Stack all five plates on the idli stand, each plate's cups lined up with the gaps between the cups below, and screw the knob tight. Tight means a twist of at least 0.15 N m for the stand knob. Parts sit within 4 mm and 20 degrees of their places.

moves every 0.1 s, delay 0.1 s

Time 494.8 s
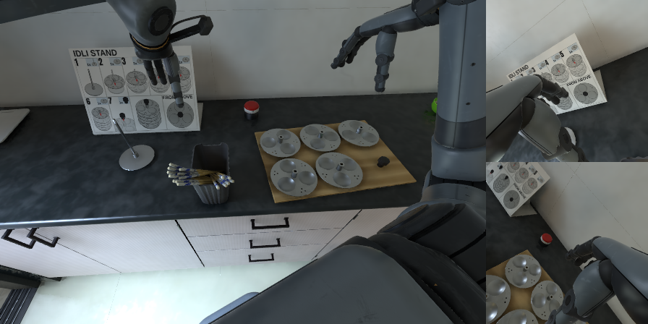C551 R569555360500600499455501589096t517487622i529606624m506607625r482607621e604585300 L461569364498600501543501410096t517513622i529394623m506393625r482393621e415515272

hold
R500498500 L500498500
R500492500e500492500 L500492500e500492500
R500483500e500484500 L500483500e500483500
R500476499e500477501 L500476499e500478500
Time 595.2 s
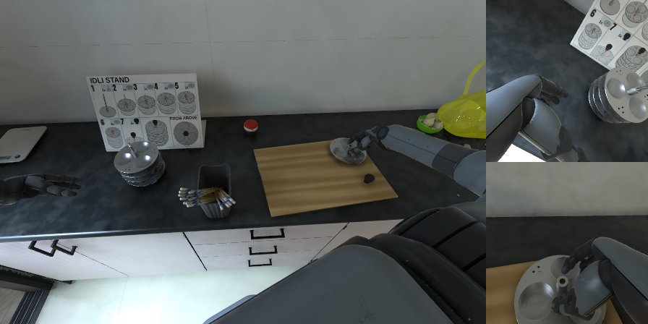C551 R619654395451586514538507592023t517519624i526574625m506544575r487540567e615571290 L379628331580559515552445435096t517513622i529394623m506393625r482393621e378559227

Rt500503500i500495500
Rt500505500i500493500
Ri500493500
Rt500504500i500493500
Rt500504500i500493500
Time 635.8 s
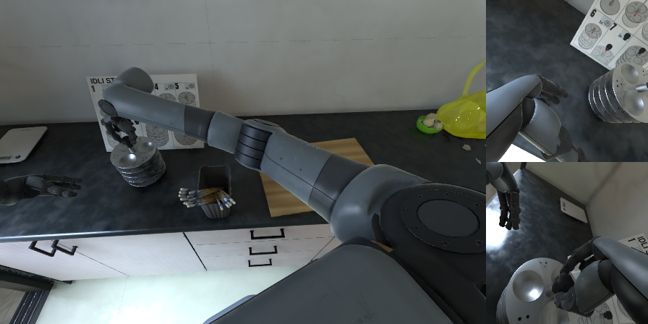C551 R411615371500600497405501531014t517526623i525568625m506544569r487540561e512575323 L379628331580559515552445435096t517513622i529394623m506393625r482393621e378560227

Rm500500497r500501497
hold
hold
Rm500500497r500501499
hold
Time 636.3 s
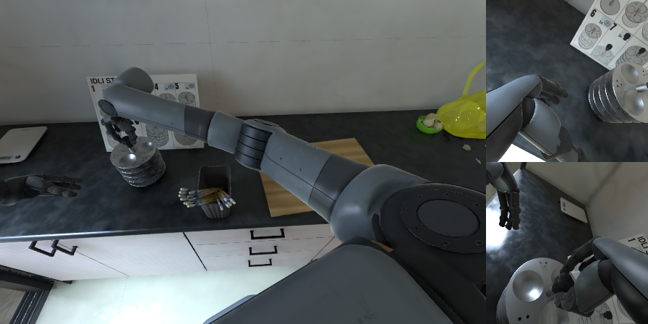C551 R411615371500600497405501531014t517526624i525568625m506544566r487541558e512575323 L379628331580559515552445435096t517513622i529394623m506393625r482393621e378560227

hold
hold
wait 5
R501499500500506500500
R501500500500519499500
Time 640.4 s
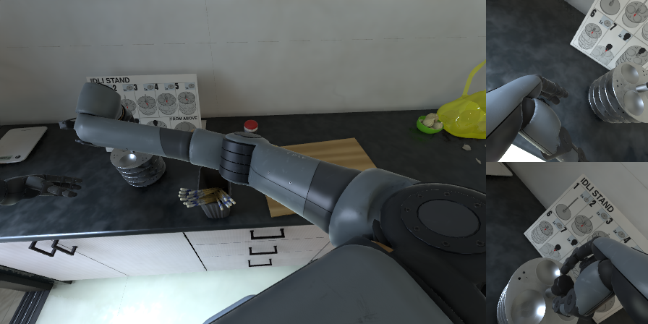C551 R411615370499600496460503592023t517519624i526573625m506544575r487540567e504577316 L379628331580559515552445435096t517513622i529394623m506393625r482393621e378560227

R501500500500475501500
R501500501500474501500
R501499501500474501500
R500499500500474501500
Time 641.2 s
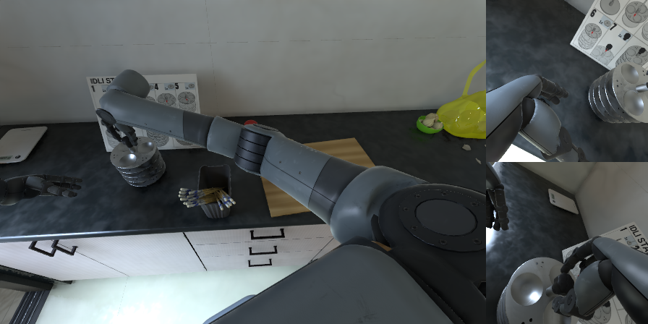C551 R411615371500600496408502540023t517519624i526573625m506544575r487540567e512577322 L379628331580559515552445435096t517513622i529394623m506393625r482393621e378560227

R500500500500497500500
R501500499
hold
hold
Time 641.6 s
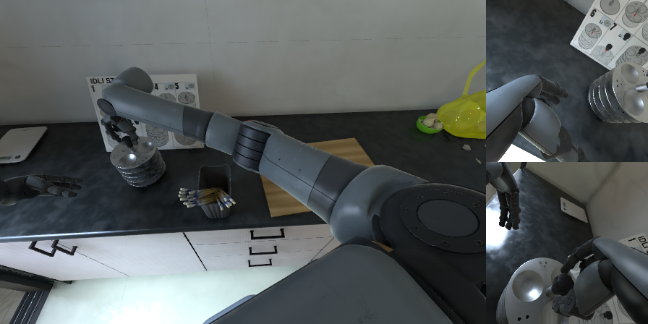C551 R411615371500600496405501531023t517519624i526573625m506544575r487540567e511575322 L379628331580559515552445435096t517513622i529394623m506393625r482393621e378560227

hold
hold
Rt500506500i499496500
hold
Rt500506500i500496500
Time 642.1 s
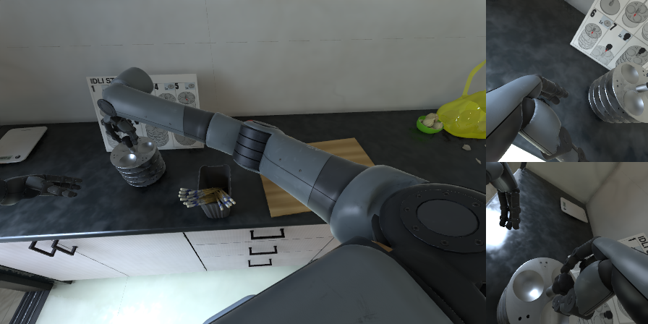C551 R411615371500600496405501531019t517522624i526571625m506544575r487540567e511576322 L379628331580559515552445435096t517513622i529394623m506393625r482393621e378560227

Rt500505500i499495500
Rt500505500i500501500
Rt501503499i500497499r500500499
Rt501507498i500493498m500500497r500500497
Rt501507498
Ri499492498m500500497r500500497
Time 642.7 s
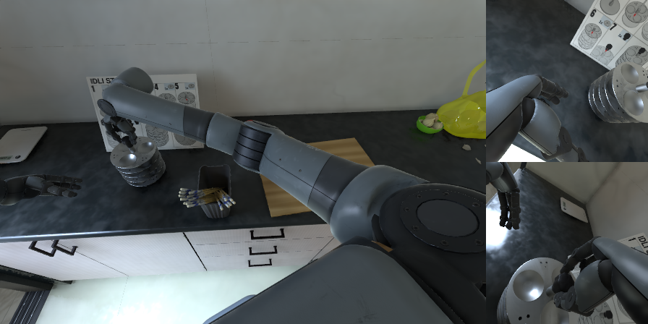C551 R411615371500600496405501531014t517526624i526569625m506544574r487540566e511576322 L379628331580559515552445435096t517513622i529394623m506393625r482393621e378560227

Rm500500497r500500497
Rt501507498m500500497r500500497
Rm500500497r500500497
hold
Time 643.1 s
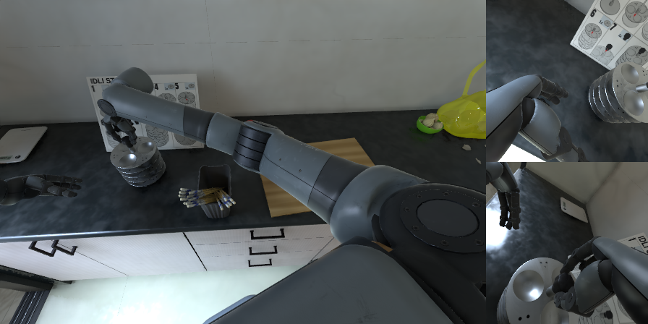C551 R411615371500600496405501531014t517526623i525568624m506544569r487540561e511576322 L379628331580559515552445435096t517513622i529394623m506393625r482393621e378560227

Rm500500497r500501497
hold
hold
Rm500500497r500501498
hold
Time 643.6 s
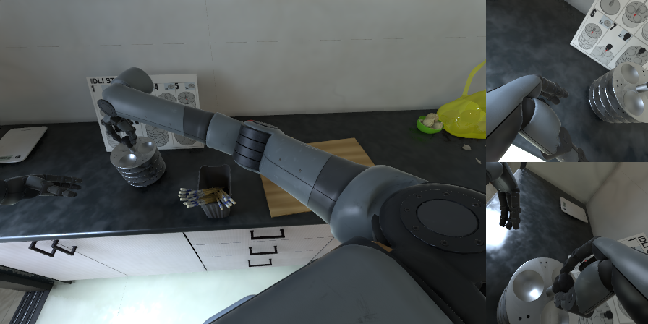C551 R411615371500600496405501531014t517526623i525568624m506544566r487541558e511576322 L379628331580559515552445435096t517513622i529394623m506393625r482393621e378560227

hold
hold
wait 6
R501499500500507500500
R501499500500520499500
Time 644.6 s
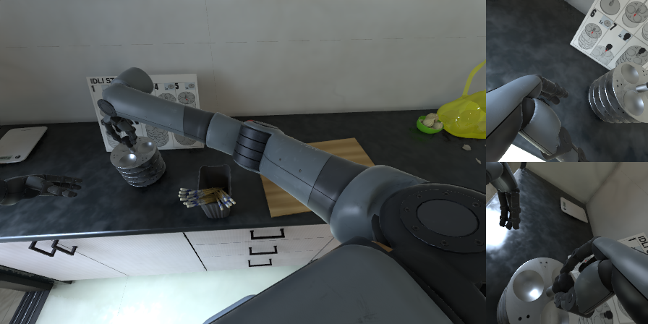C551 R411615371500600496405501531014t517526623i525568624m506544564r486542556e511576322 L379628331580559515552445435096t517513622i529394623m506393625r482393621e378560227

R500499500500529499500
R500500500500533499500
R500500500500535499500
R500499500500538499500
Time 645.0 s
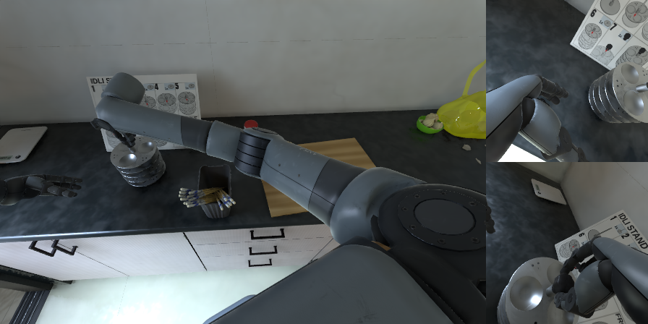C551 R411615371500600496423502564014t516526623i525568624m506544564r486542556e511579321 L379628331580559515552445435096t517513622i529394623m506393625r482393621e378560227

R500499500500537499500
R500500500500524500500
R500500500500509500500
R500499500500502500500
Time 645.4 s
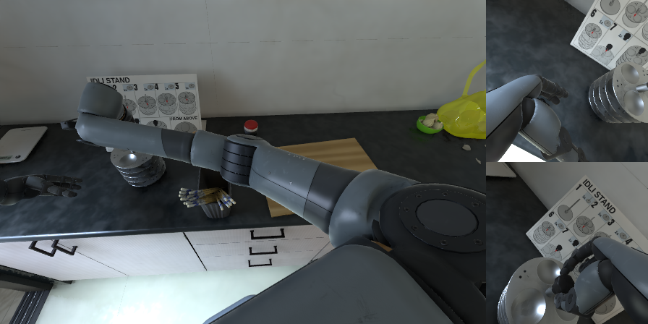C551 R412615370498600496461503592014t516525623i525567624m506544564r486542556e505578316 L379628331580559515552445435096t517513622i529394623m506393625r482393621e378560227

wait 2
R500500500t502507499i500496499m500501500
Rt501503500i500498500m500501500
Rt500499500i500501500m500499500
Rt500499500i500501500m500499500
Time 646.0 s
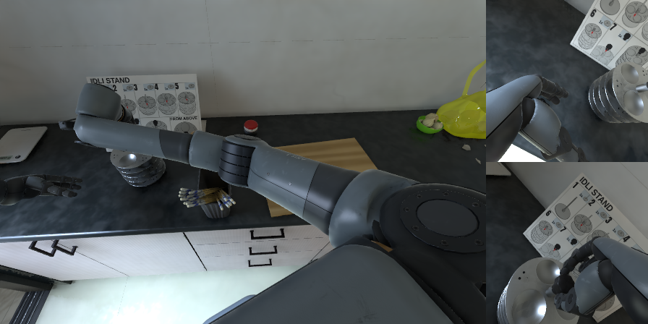C551 R411615370498600496463503593016t516524624i525568624m506545564r486542556e504578315 L379628331580559515552445435096t517513622i529394623m506393625r482393621e378560227

Rt500498500i500502500
Rt500498500i500502500
Rt500498500i500502500
Ri500501500
Rt501498500i500501500m500500505r500499504
Ri500502500m500500506r500499505
Rm500501507r500499505
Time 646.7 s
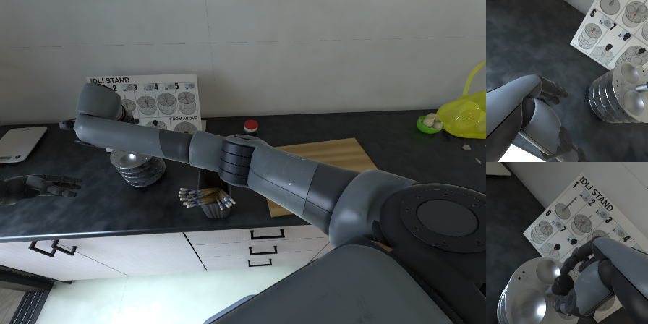C551 R411615370498600496463503593020t516521623i526571624m506544566r487542558e504578315 L379628331580559515552445435096t517513622i529394623m506393625r482393621e378560227

Rm500500506r500499506
Rm500500505r500499505
hold
Rr500500502
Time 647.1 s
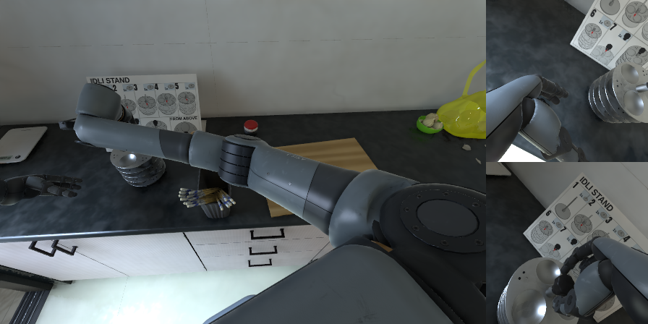C551 R411615370498600496463503593022t516520623i526572624m506544573r487540565e504578315 L379628331580559515552445435096t517513622i529394623m506393625r482393621e378560227

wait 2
R500500500500495500500
R500500500500485500500
R501500500500478501500
R501500501500475501500
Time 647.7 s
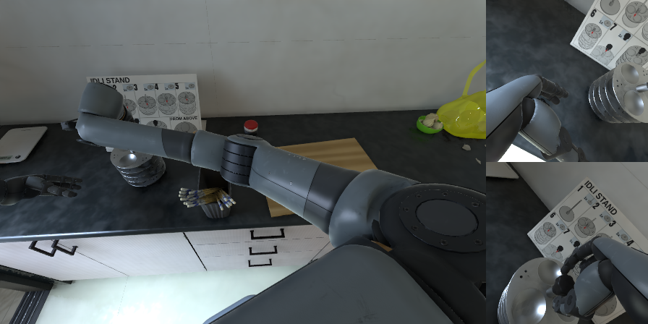C551 R411615370499600496454503589022t516520623i526572624m506544574r487540567e505579317 L379628331580559515552445435096t517513622i529394623m506393625r482393621e378560227

R501500501500474501500
R500499500500474501500
R500499500500474501500
R500500500500474501500
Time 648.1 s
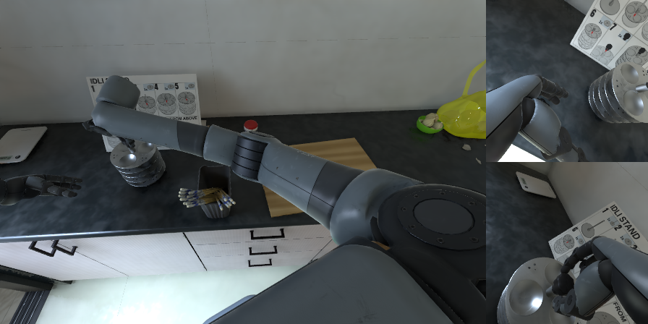C551 R411615371499600496424502565022t516520623i526572624m506544574r487540567e510580320 L379628331580559515552445435096t517513622i529394623m506393625r482393621e378560227

R501500501500475501500
R501499500500479501500
R500499500500489500500
hold
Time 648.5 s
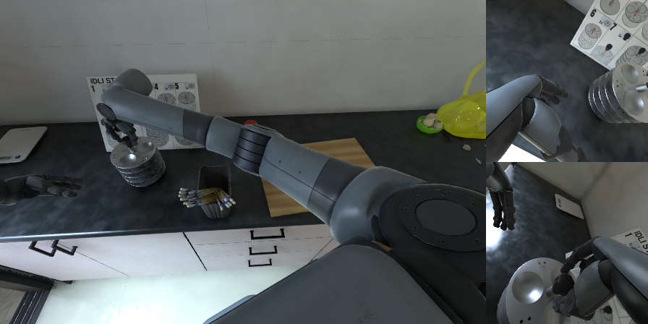C551 R411615371500600496406501534022t516520623i526572624m506544574r487540567e511577322 L379628331580559515552445435096t517513622i529394623m506393625r482393621e378560227

hold
hold
hold
hold
hold
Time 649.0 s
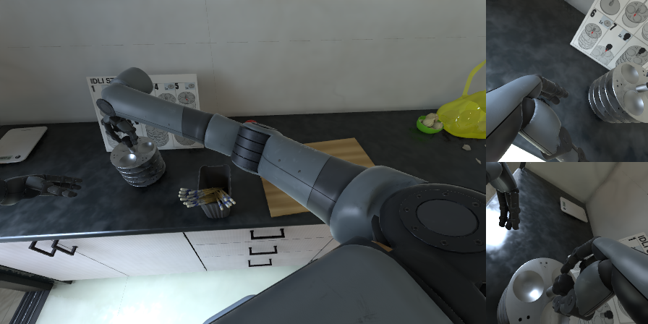C551 R411615371500600496405501532022t516520623i526572624m506544574r487540567e510576322 L379628331580559515552445435096t517513622i529394623m506393625r482393621e378560227

Rt500505500i499497500
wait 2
Rt500504500i499497500
Rt500499500
Ri499497500
Rt501503499
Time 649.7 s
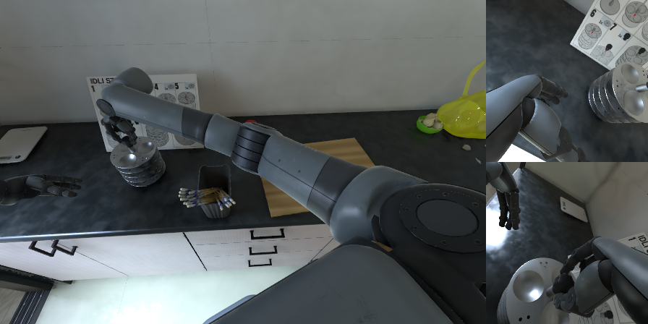C551 R411615371500600496405501532015t517525624i526569625m506544574r487540567e510576322 L379628331580559515552445435096t517513622i529394623m506393625r482393621e378560227

Rt501506499i500496499m500500497r500500497
Rt501504499i500498499
Rt500504500m500500497r500500497
Rm500500497r500500497
Ri500497500r500501498
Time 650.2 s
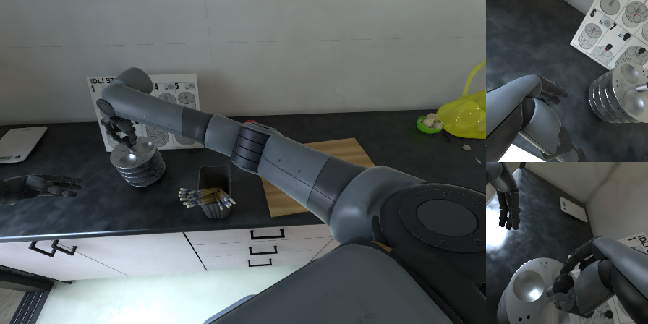C551 R411615371500600496405501532015t517525623i525568624m506544571r487540563e510576322 L379628331580559515552445435096t517513622i529394623m506393625r482393621e378560227

Rr500501498
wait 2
Rt501505499i500496499m500500499
hold
Rt501506499i500495499m500500499r500500499
Rm500500499
hold
Rm500500499
hold
Rr500500499
Rt501506499m500500499
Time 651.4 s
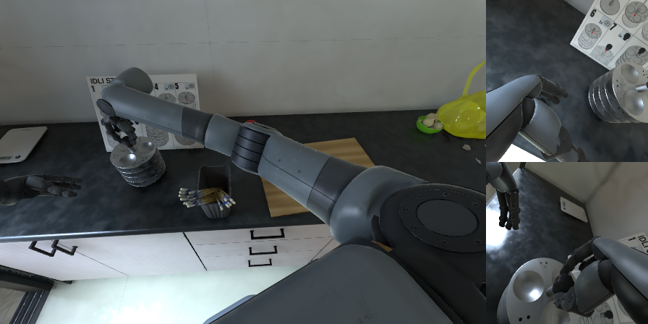C551 R411615371500600496405501532014t517526624i525568625m506544567r487541560e510576322 L379628331580559515552445435096t517513622i529394623m506393625r482393621e378560227

Rt501507499i500494499
Rr500501499
R500500500500506500500m500500499
R500500500500518500500
R500501500500527499500
R500501500500531499500t501508498r500500499
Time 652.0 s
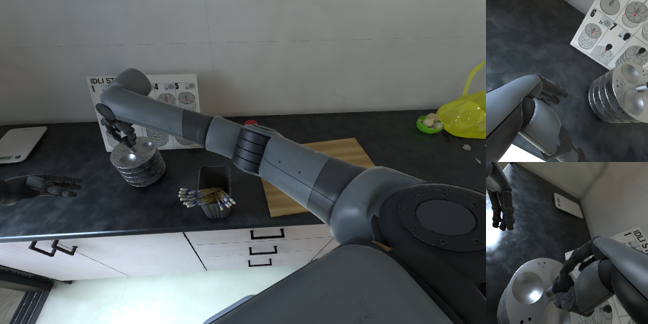C551 R411615371500600496410501543014t516526624i525568625m506544566r487542559e511578321 L379628331580559515552445435096t517513622i529394623m506393625r482393621e378560227

R500500499500531499500t501509498i499493498m500501499
R500500500500531499500m500501498r500500499
R500500500500525500500r500501499
R500500500500513500500
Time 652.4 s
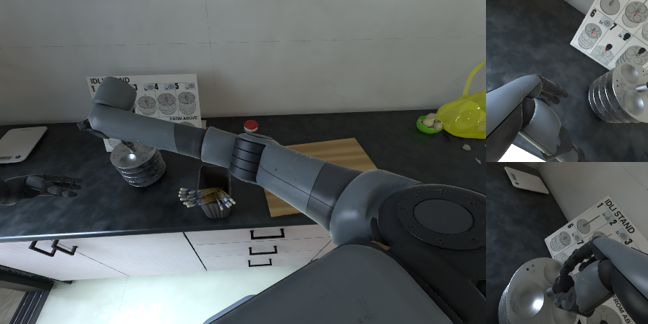C551 R411615370499600496438503578014t516526624i525567625m506545565r487542558e508580318 L379628331580559515552445435096t517513622i529394623m506393625r482393621e378560227

hold
hold
Rt503507499i500495499e497504495
Rt501503500i500498500
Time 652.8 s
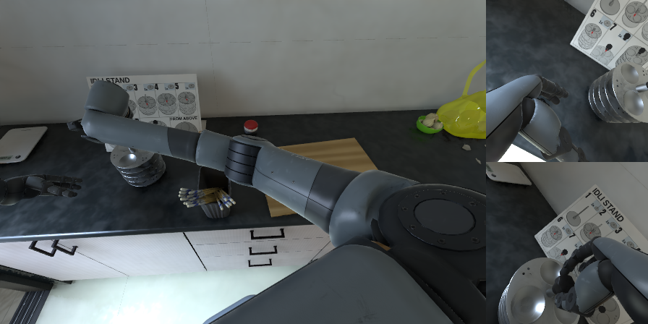C551 R411615370498600496448503585014t515526624i525567625m506545564r486543557e507580317 L379628331580559515552445435096t517513622i529394623m506393625r482393621e378560227

Rt499500500i500501500
Rt500499500i500501500
Rt500498500i500502500
Rt500498500i500502500
Rt500496500i500504500
Ri500502500
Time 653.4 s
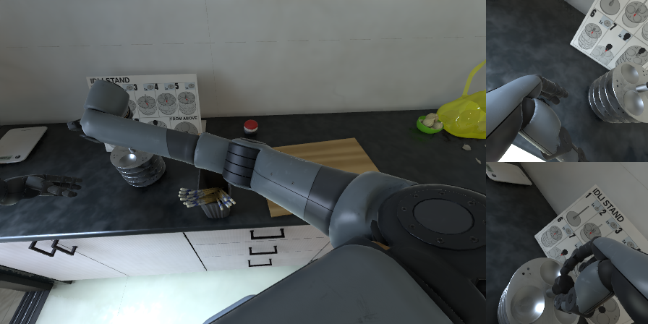C551 R411615370499600496447503585018t515523624i526570625m506545564r486543557e506581316 L379628331580559515552445435096t517513622i529394623m506393625r482393621e378560227

Rt501497500i500502500m500499504r500498503
Rm500500506r500499505
Rm500500506r500499505
Rt501500500m500500506r500499505
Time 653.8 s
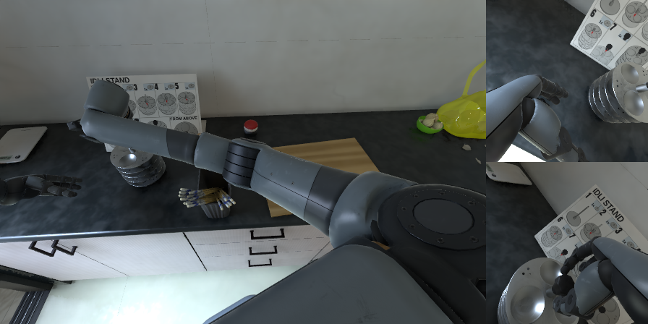C551 R411615370499600496447503585022t516520624i526572625m506544567r487542560e506581316 L379628331580559515552445435096t517513622i529394623m506393625r482393621e378560227

Rm500499505r500499504
Rr500499504
Rm500500502
hold
